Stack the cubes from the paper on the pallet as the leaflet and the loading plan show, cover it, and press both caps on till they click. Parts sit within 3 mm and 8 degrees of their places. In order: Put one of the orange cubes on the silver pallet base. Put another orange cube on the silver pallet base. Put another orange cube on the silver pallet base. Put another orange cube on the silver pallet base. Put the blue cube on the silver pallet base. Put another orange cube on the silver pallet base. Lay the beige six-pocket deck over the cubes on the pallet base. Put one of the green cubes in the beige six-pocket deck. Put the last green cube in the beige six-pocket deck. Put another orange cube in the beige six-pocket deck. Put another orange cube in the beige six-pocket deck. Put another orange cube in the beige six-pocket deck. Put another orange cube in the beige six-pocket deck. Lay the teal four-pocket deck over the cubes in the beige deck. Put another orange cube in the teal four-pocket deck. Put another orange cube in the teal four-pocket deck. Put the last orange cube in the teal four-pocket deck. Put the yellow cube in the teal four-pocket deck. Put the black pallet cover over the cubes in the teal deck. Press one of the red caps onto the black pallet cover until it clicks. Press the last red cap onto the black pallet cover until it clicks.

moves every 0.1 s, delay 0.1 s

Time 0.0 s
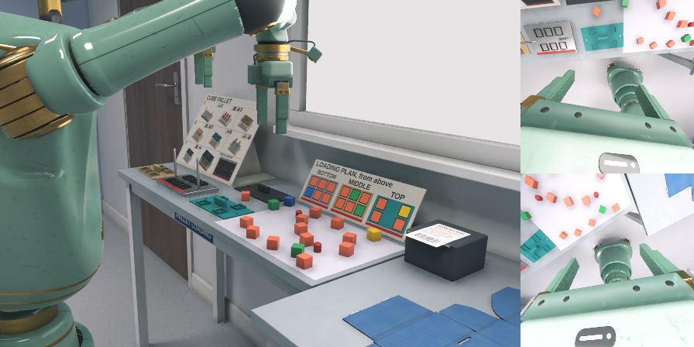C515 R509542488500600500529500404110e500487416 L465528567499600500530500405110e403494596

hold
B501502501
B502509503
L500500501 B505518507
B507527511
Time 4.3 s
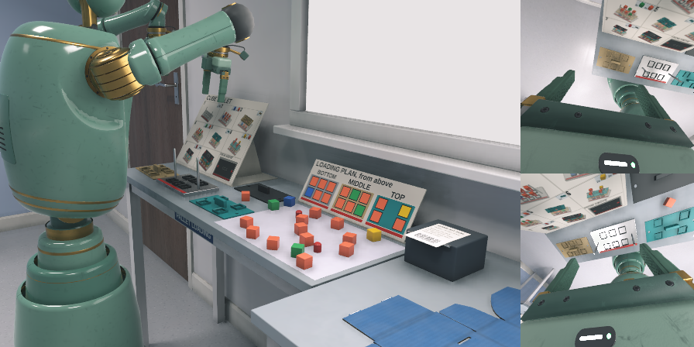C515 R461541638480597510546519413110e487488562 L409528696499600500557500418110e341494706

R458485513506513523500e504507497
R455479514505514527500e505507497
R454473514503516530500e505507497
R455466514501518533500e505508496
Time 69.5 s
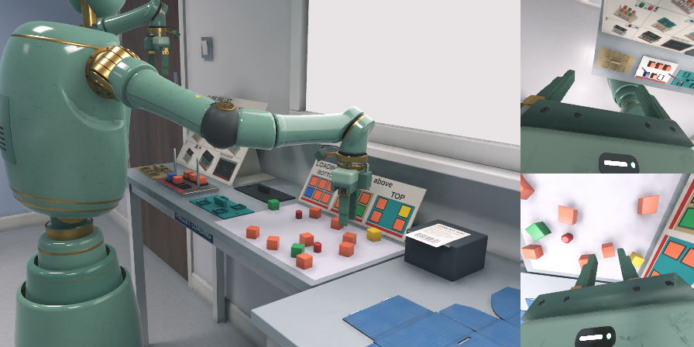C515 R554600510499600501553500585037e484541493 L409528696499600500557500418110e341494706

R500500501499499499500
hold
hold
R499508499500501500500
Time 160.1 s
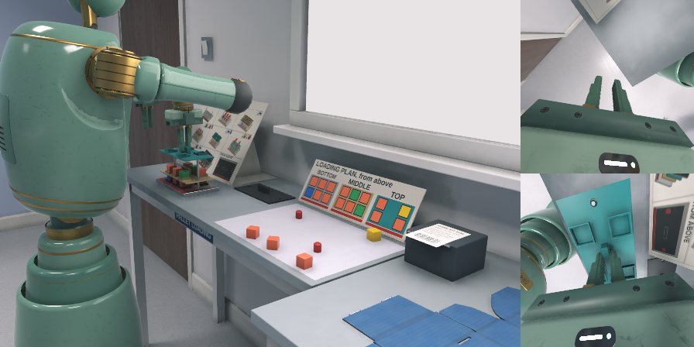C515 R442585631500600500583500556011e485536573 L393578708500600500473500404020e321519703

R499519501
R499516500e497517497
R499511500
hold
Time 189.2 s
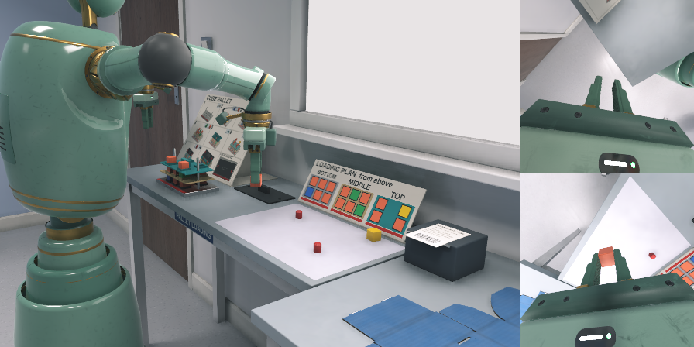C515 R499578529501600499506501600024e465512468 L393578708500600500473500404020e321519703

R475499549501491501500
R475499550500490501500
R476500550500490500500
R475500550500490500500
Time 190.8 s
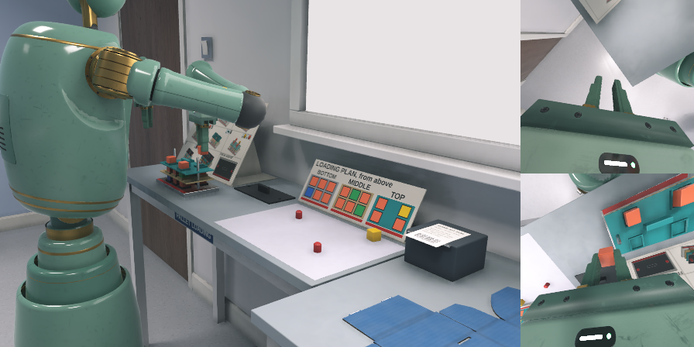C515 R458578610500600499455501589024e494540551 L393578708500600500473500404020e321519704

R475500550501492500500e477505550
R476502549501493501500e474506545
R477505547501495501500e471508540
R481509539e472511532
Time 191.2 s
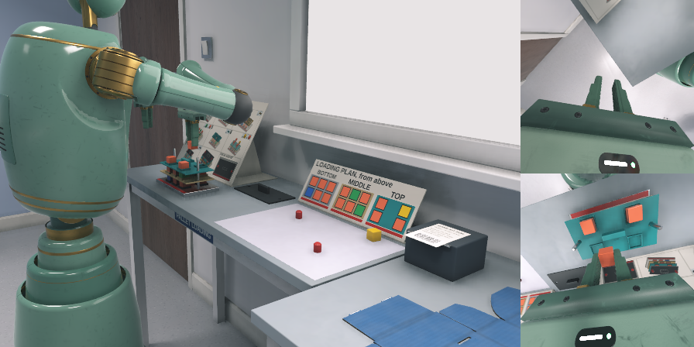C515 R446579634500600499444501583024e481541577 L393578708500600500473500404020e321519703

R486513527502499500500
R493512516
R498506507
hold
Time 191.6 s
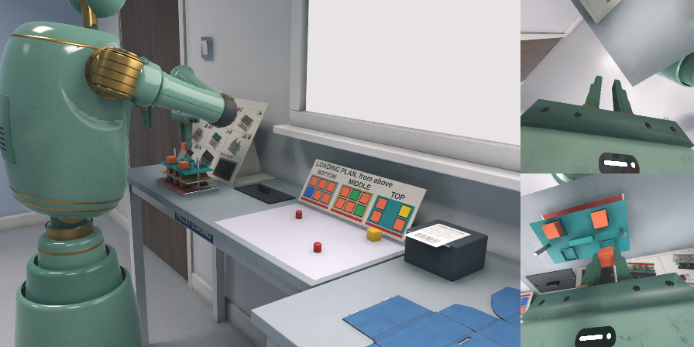C515 R441583644501600500442501582024e475545583 L393578708500600500473500404020e321519703

hold
hold
hold
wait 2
R501506498500501500500
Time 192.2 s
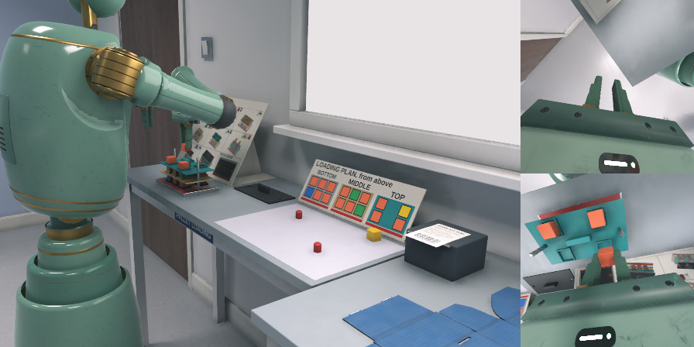C515 R441584644500600500443500582024e474546582 L393578708500600500473500404020e321519703

R502513497
R501515497500501500500
R500514498
R500512499
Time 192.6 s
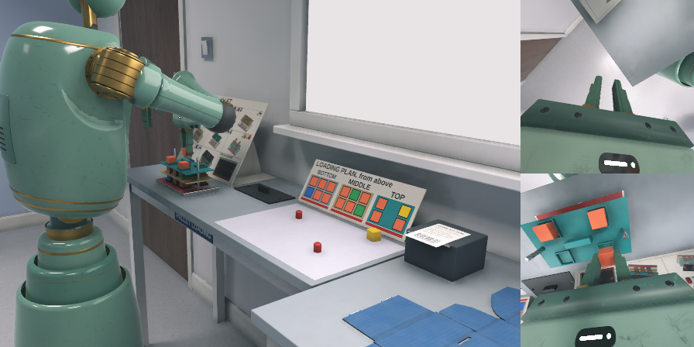C515 R442588643500600500444500583024e474549581 L393578708500600500473500404020e321519703

R500510500
R500507500
R499505500
hold
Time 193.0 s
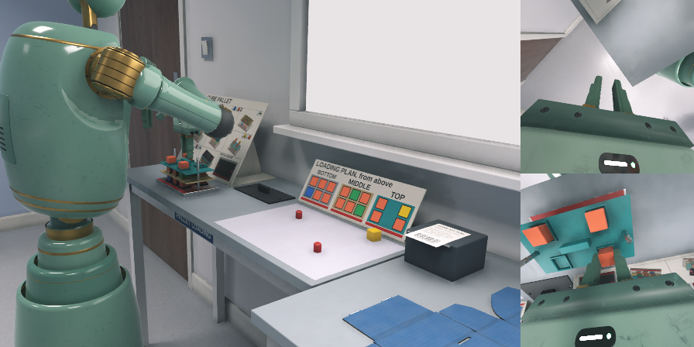C515 R442593643500600500444500583024e472553580 L393578708500600500473500404020e321519703

hold
hold
R500500500500500500515
R500500500500500500507
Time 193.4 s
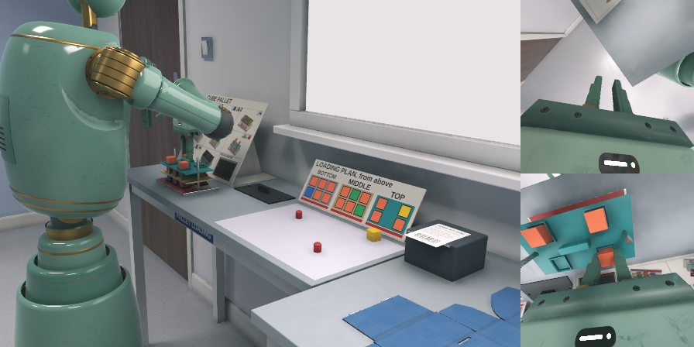C515 R442593643500600500444500583025e472553580 L393578708500600500473500404020e321519703

hold
hold
R500494499
R500484498
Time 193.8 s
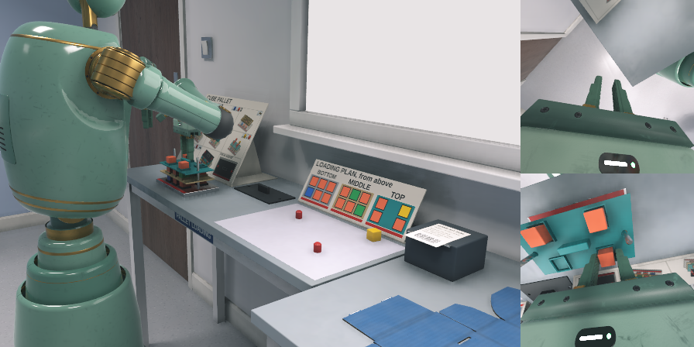C515 R442593643500600500444500583031e473552580 L393578708500600500473500404020e321519703

R505479493500501500500
R513480484500502500500
R522485474500506500506e523490477
R529489466500511499500e527493466
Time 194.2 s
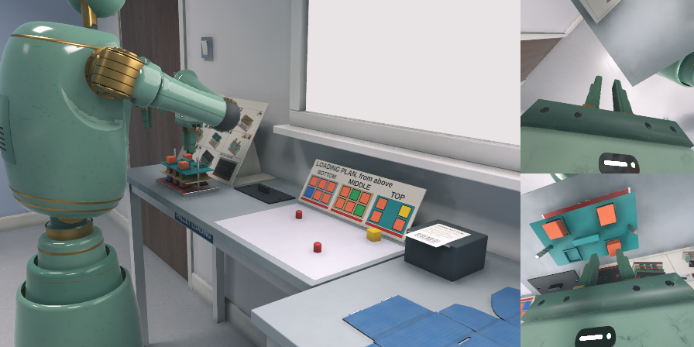C515 R446585639500600500445500584031e477547578 L393578708500600500473500404020e321519703

R531493463500515499500
R528496467500517499500
R524499471500519500500
R522500474500520499500
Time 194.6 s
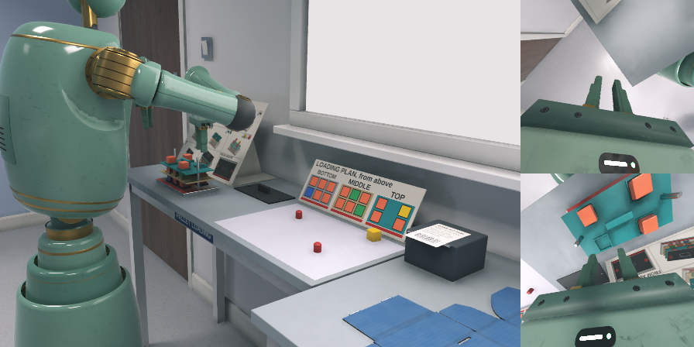C515 R458583625502600502465499594037e488544564 L393578708500600500473500404020e321519703

R521500476500520499500
R520500477500519499500e509497473
R519500477500519499500
R519500477501519499500
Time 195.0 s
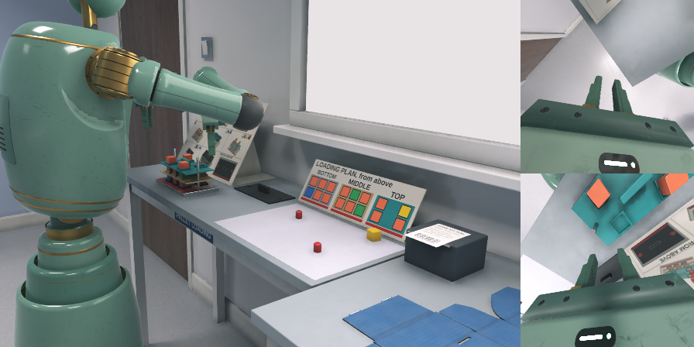C515 R466583615503600502493499600037e493542551 L393578708500600500473500404020e321519703

R520499477501519499500
R519499477501519500500
R519499477501518500500
R519500477501518500500
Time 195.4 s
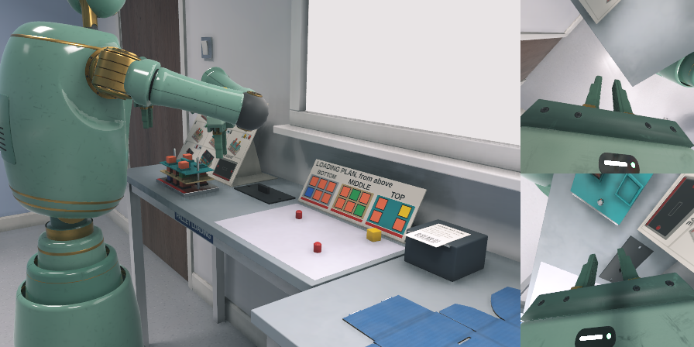C515 R476583605505600503524496597037e496539536 L393578708500600500473500404020e321519703

R520500477501519499500
R520500477501519499500e499498472
R519500477501519499500e498498472
R519500477501519500500e497497472
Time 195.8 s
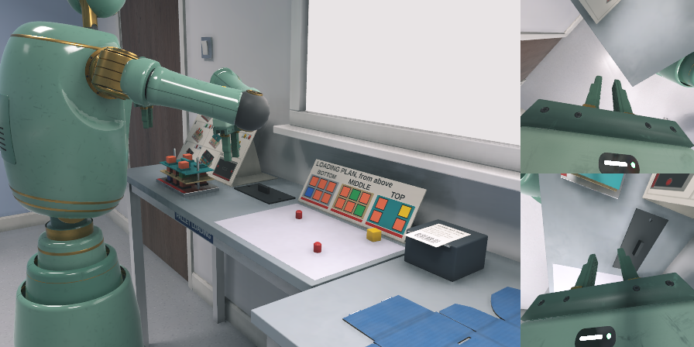C515 R484583595507600503550494587037e496538524 L393578708500600500473500404020e321519703

R519499477502519500500
R519500477502519499500
R519500477502519499500
R520499478502518500500
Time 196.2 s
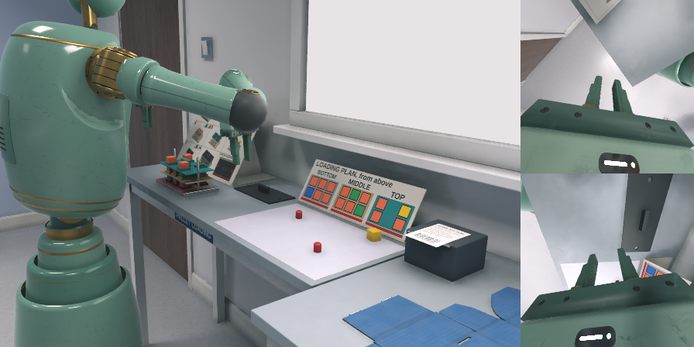C515 R492583585508600504572491569037e494536512 L393578708500600500473500404020e321519703

R520499477501518500500
R519500477501519500500
R519500477502519499500
R519500478503519499500
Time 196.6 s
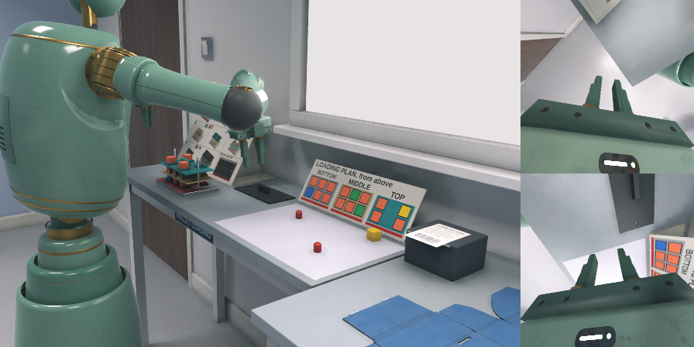C515 R501583576510599504588489547037e491533502 L393578708500600500473500404020e321519703

R520499477503519500500
R520500477502519500500
R519500477502519500500
R519500478502519500500
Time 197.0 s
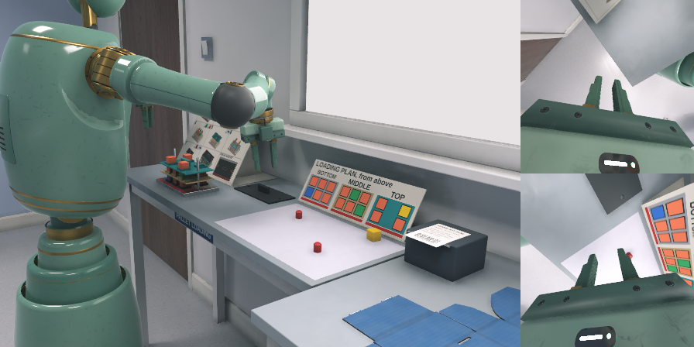C515 R508583567511599505596488524037e488531495 L393578708500600500473500404020e321519703

R519499477503518500500
R519499477503518500500
R520499477503519500500
R520500478503519500500
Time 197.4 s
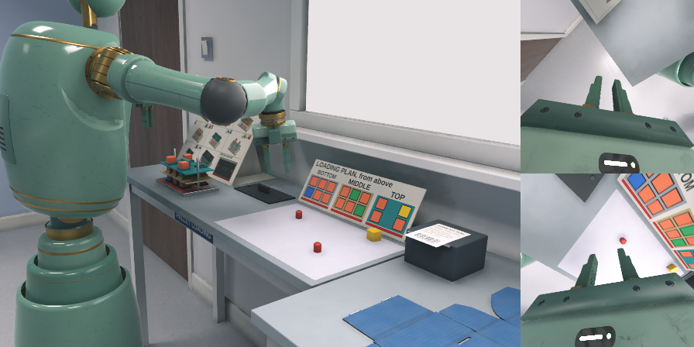C515 R516583558512599506599488497037e484528488 L393578708500600500473500404020e321519703

R520500477503519500500
R519500477503519500500
R519499477503519500500
R519499477503518500500
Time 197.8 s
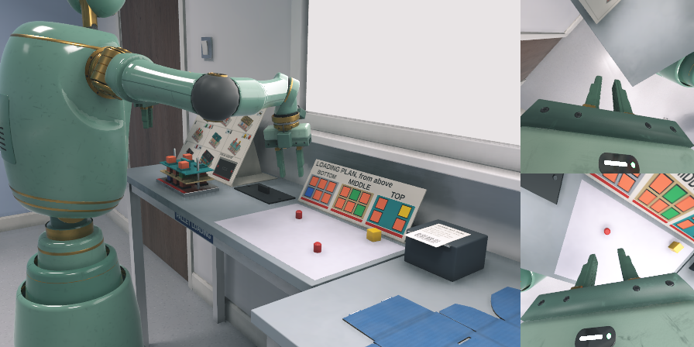C515 R526583547514599507593489466037e480525482 L393578708500600500473500404020e321519703

R520499477503518500500
R520500477503519500500
R520500478503519500500
R519501478503519500500
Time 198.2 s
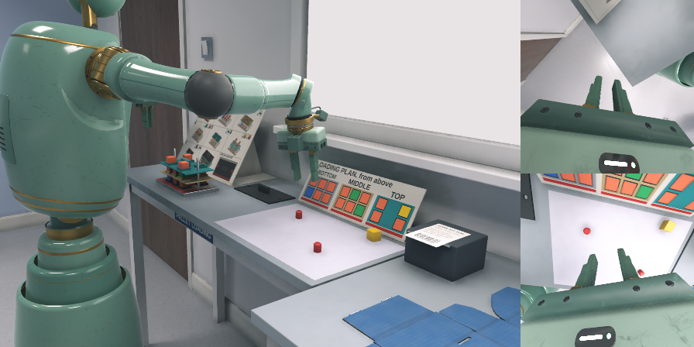C515 R534583537515599507581492441037e478524479 L393578708500600500473500404020e321519703

R519501477503519500500
R519502477504518500500
R521504476504518500500
R523507473504519500500
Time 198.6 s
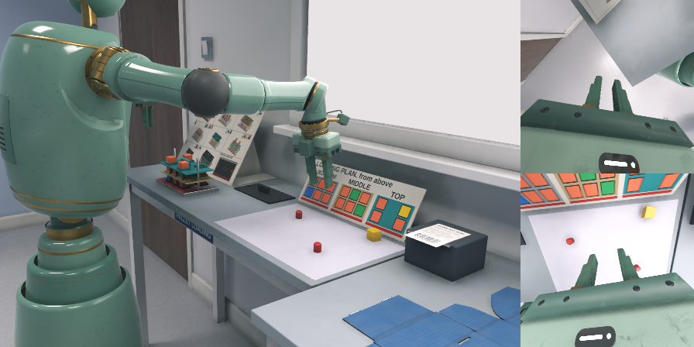C515 R543584528517598508562496421037e477523478 L393578708500600500473500404020e321519703

R525511471503517500500
R527516468503515500500
R526519470502511500500
R520518476501507499500
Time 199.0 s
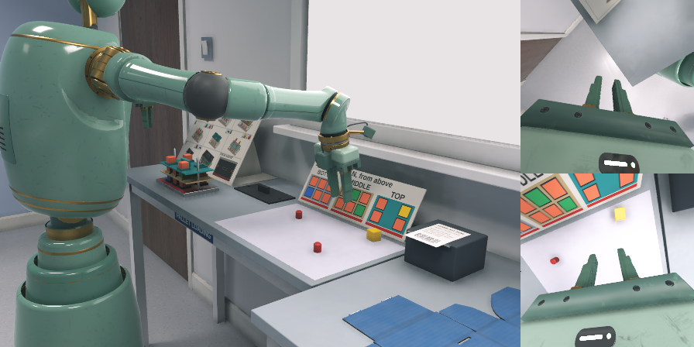C515 R554590515518598509543500410037e479526480 L393578708500600500473500404020e321519703

R512514486
hold
R501501499
hold
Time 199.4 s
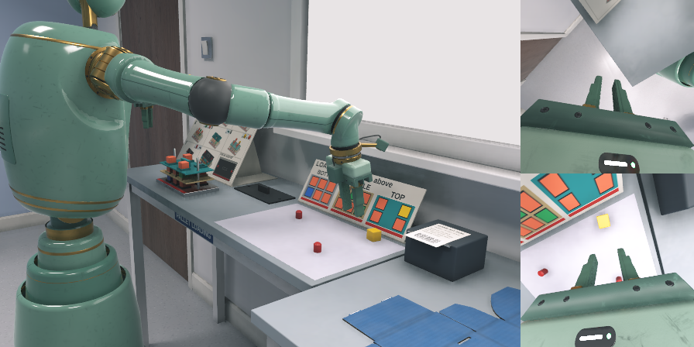C515 R557594511519598509541500409037e480527482 L393578708500600500473500404020e321519703

R499500500500500500500
B502500500
B506498501
B512497501
B518495501
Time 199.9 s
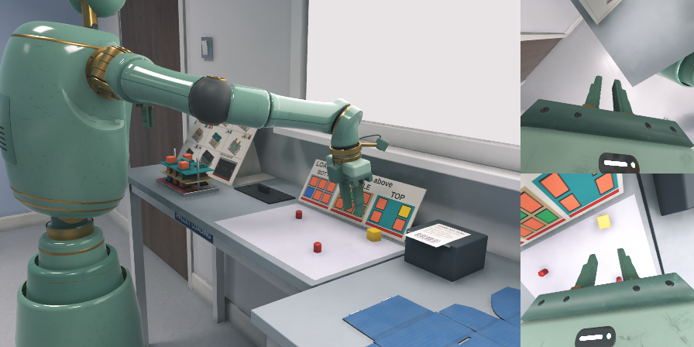C515 R558594512519598509541500409037e482527483 L394578709500600500473500404020e323519704

R501500500 B522494502
B523494502
B521495502
B516496501
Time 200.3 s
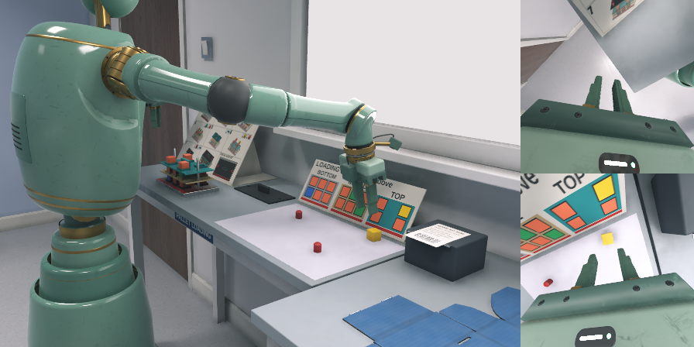C515 R567594516519598509541500409037e490527486 L402578712500600500474500403020e329519707

B511497501
hold
hold
hold
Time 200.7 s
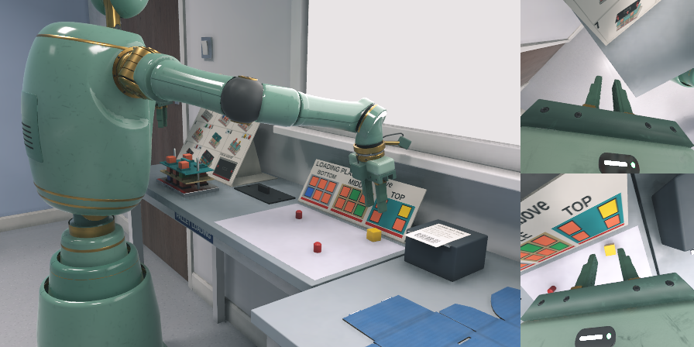C515 R572594518519598509542500409037e494527488 L406578714500600500474500403020e334519708

hold
hold
R499506500
R498512499
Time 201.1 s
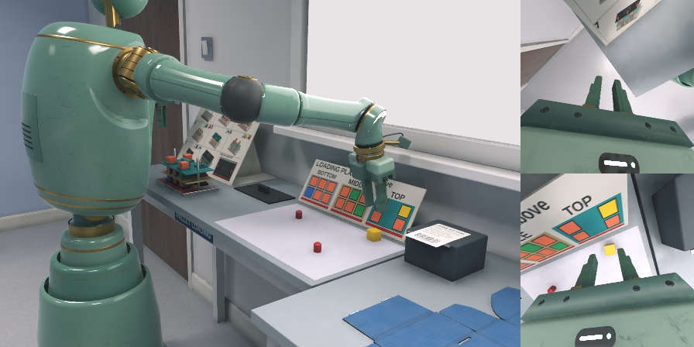C515 R571594518519598509542500409037e494527488 L406578714500600500474500403020e334519708

R499516499
R500515499
R499509500
hold
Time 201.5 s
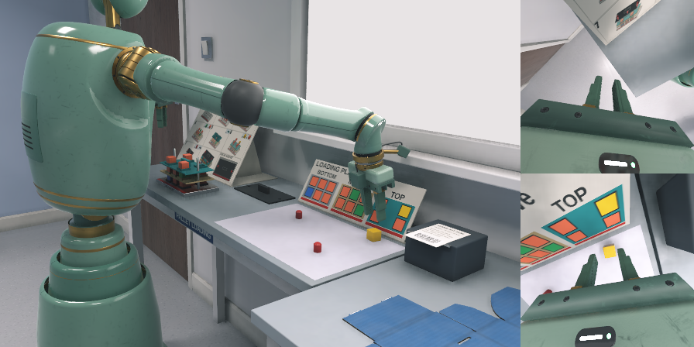C515 R571600518519598509542500409037e495530489 L406578714500600500474500403020e334519708

hold
hold
hold
R501508499
R502517498
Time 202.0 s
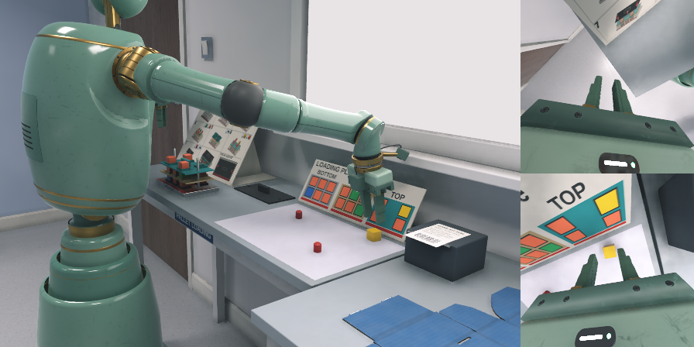C515 R571601518519598509542500409037e495529488 L406578714500600500474500403020e334519708

R501520498500501500500
R500517498
R499512499
R500509500
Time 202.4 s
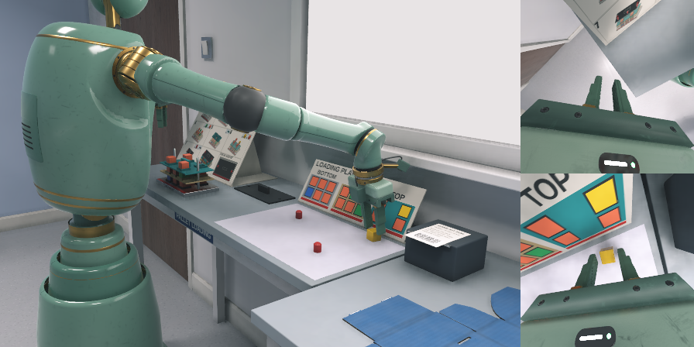C515 R571609517519598509541500409037e496533491 L406578714500600500474500403020e334519708

R500505500
hold
hold
R500499500500500500481
hold
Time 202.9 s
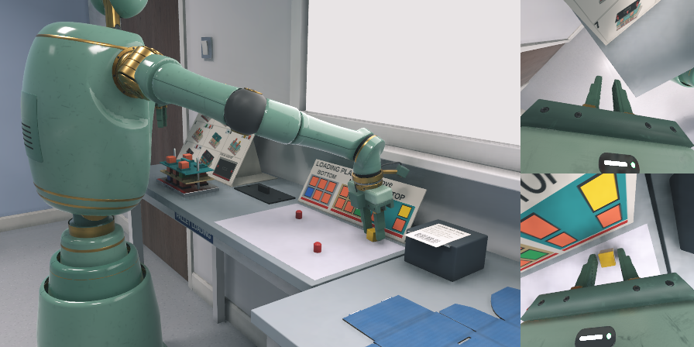C515 R571611517519598508541500409037e496534491 L406578714500600500474500403020e334519708

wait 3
R499499500500500500492
hold
hold
R500500499
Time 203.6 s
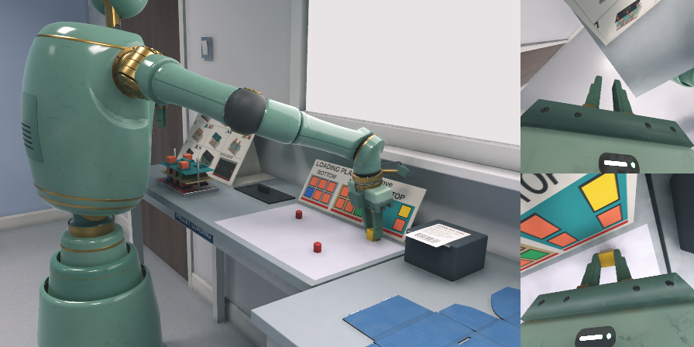C515 R571610517519598508541500409024e496534491 L406578714500600500474500403020e334519708

hold
R500498500
R499487501
R497476502
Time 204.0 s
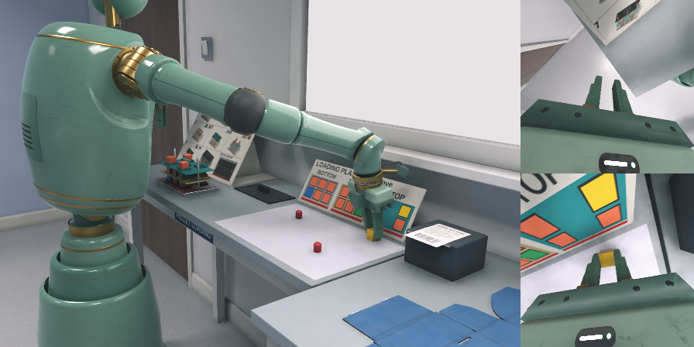C515 R571609517519598508541500409024e496533491 L406578714500600500474500403020e334519708

R489471508
R480473518
R470477527500499500500
R462483534
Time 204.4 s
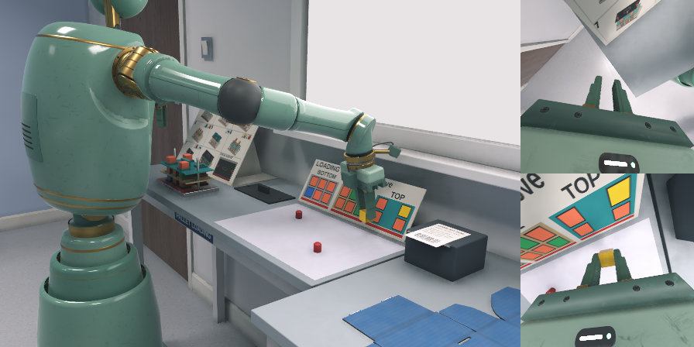C515 R566599522520598508541499409024e493528486 L406578714500600500474500403020e334519708

R457488538501498501500
R456492539501497501500
R456494539500497501500
R456494540500498501500
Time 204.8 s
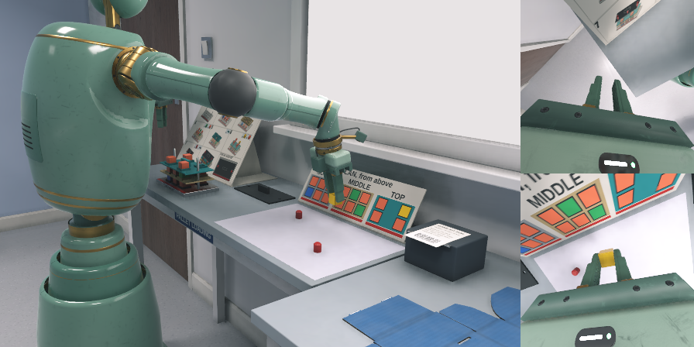C515 R549594538520598509544500410024e490524482 L406578714500600500474500403020e334519708

R457494540500498501500
R457494540500497501500
R457495540500497501500
R456495540500497501500
